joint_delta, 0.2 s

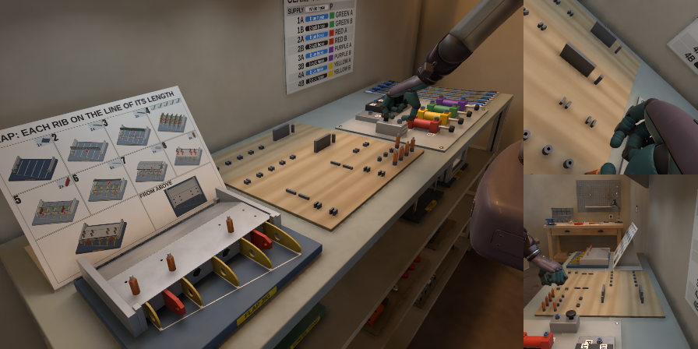R joints 74 48 30 96 27 21 -82, 464 -361 103, 1 -2 -100, 100 2 1, 8, tips 17 30 106, 18 64 107, 7 43 74, -10 40 66, -21 39 59. Torso joints 765. Base. Camera 76 590 444, 63 -62 -46, -72 -69 -7

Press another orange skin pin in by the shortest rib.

R485523469453501530507500t500499500i500500500m500500500r500500499l500501500 B500500500
